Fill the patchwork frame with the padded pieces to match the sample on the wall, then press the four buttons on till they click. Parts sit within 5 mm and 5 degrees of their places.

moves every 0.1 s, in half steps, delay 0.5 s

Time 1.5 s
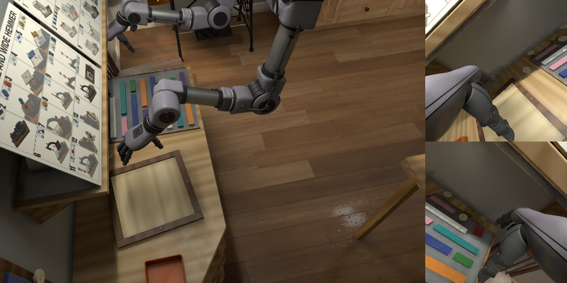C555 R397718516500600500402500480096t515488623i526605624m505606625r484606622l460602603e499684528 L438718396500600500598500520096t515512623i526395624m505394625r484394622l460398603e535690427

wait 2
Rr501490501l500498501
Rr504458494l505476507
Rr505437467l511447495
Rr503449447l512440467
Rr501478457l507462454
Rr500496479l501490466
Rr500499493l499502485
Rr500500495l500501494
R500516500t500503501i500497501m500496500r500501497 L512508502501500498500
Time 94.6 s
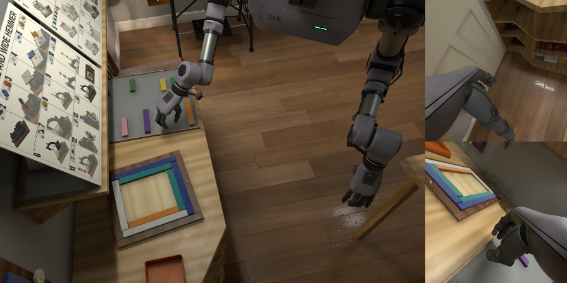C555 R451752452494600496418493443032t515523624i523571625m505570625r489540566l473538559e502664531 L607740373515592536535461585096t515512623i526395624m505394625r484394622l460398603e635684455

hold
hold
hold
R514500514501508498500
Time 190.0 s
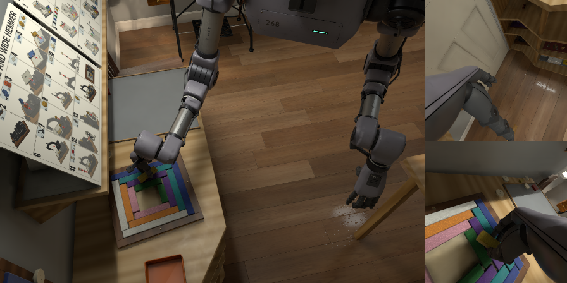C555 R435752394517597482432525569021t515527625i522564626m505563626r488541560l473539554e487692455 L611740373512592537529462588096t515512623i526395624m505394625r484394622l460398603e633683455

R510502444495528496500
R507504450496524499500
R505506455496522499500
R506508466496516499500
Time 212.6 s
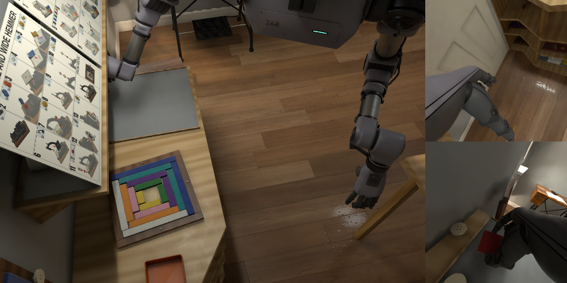C555 R374754501476597489465503594029t515515624i523575625m505543572r489540563l473538557e449654508 L611740373512592537529461588096t515512623i526395624m505394625r484394622l460398603e633683455

R547500404498466499500
R550502403498466499500m500501499r500501499
R552502404500466500500
R549500405500468500500
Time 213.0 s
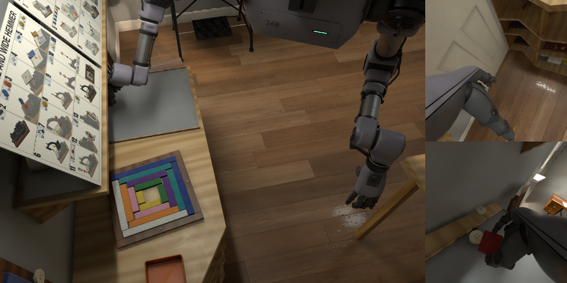C555 R385752480480597484444502583029t514515624i523575625m505544568r489540560l473538554e451651512 L611740373512592537528461588096t515512623i526395624m505394625r484394622l460398603e632683455

R549500405498468499500
R547500404497466501500
R549502405497466501500
R549500405498468499500
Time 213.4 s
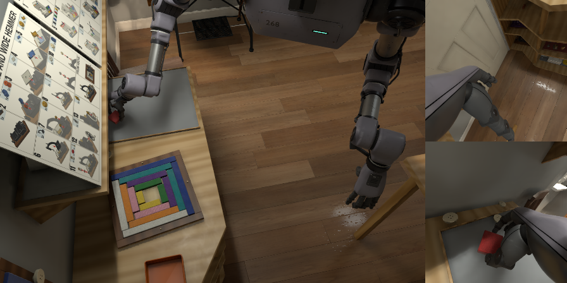C555 R397752459486597479425503566029t514515624i523575625m505544567r488541559l473539554e458660511 L611740373512592537528462588096t515512623i526395624m505394625r484394622l460398603e632683455

R548500407500468500500
R548500407500468500500
R550500403498466499500
R548500402498466499500
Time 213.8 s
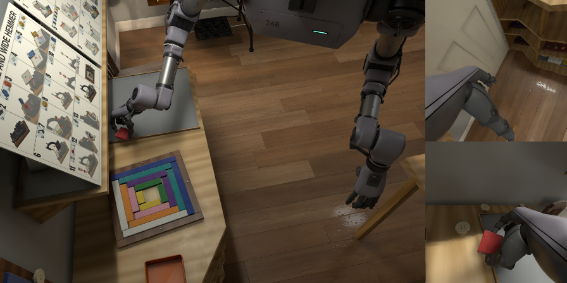C555 R408752438491597476410503544029t514515624i523575625m505545567r488542559l473539554e469671505 L611740373512592537528462588096t515512623i526395624m505394625r484394622l460398603e632683455

R549500405500466500500
R550500403500466500500
R549502405498468499500
R542502417498472499500
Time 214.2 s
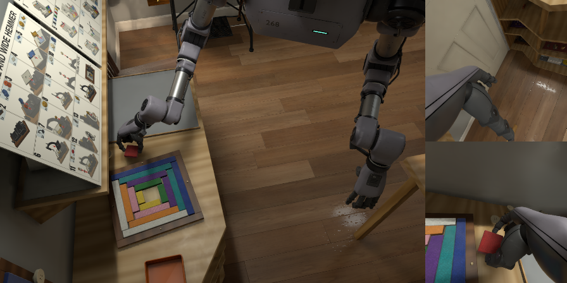C555 R420752414498597474402503518029t514515624i523575625m505545567r488542559l473539554e482684492 L611740373512592537528462588096t515512623i526395624m505394625r484394622l460398603e632683455

R537504426498474499500
R528510444500480500500
R517510464500488500500
R509508480498494499500t502506500i499494500
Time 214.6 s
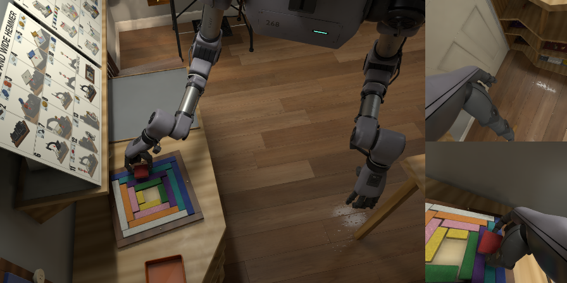C555 R430752395504597475400503496029t514515624i523575625m505545567r488542559l473539554e490689482 L611740373512592536528462588096t515512623i526395624m505394625r484394622l460398603e632683455

R505508493
hold
hold
hold
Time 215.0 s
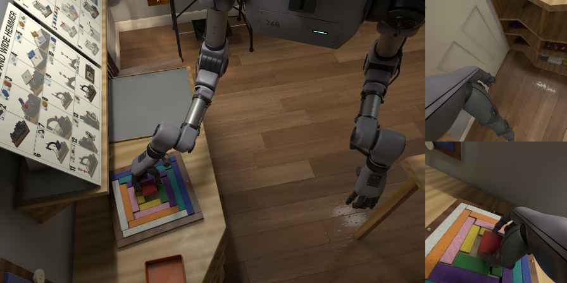C555 R438754381508597476402503479029t514515624i523575625m505545567r488542559l473539554e496692470 L611740373512592537528462588096t515512623i526395624m505394625r484394622l460398603e632683455

hold
hold
hold
hold
R497508503501498498500
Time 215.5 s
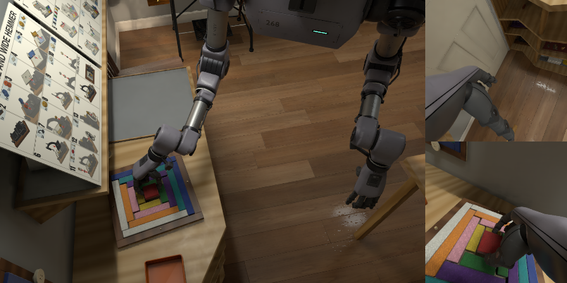C555 R439755379509597475403503477029t515515624i523575626m505545567r488542559l473539554e497693468 L611740373512592537528462588096t515512623i526395624m505394625r484394622l460398603e632683455

R495516502
R497518503503500499500
R500516500
R500512500500500500500
R500508500t500505499i499495499
Rt500502500i500499500
Rt501500500i500501500
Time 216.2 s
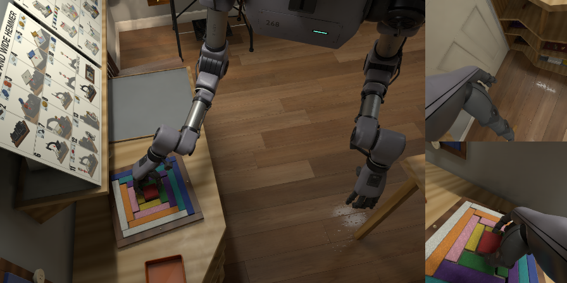C555 R438757380510596476403504476029t515515624i523575626m505545567r488542559l473539554e496693468 L611740373512592537528462588096t515512623i526395624m505394625r484394622l460398603e633683455

Rt501500500i500502500
Rt501500500
Rt500499500i500503500
Rt500497500i501505500
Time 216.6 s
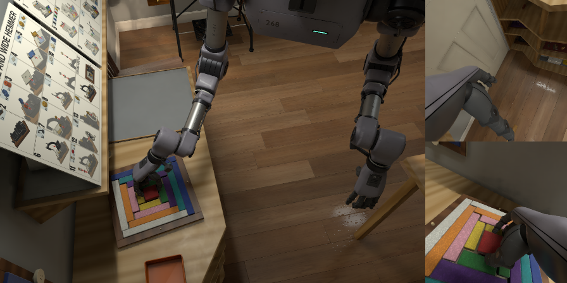C555 R438759380510597476403504476029t515515624i523574626m505545567r488542559l473539554e496693467 L611740373512592537528462588096t515512623i526395624m505394625r484394622l460398603e633683455

Rt500495500i501509500m500500502r500499502l500500502
Rt500497500i501510500m500499505r500499504l500499503
Rt500499500i501509500m500499505r500499505l500499504
R499500502t500502500m500499505r500499504l500499503
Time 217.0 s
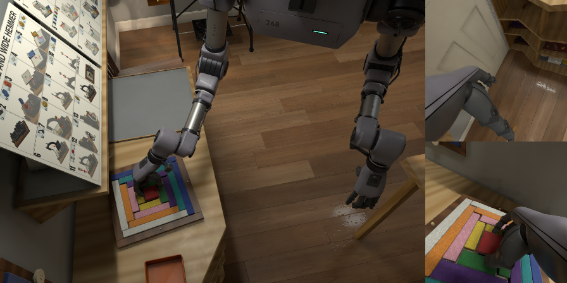C555 R438759380510597476403504476031t515513624i523575625m505545567r488542559l473539554e496693467 L611740373512592537528462588096t515512623i526395624m505394625r484394622l460398603e632683455

R499490502m500500503r500500503l500500502
R500480500i500500501r500500502
R501484498i500497500l500500501
R500494500i500496500
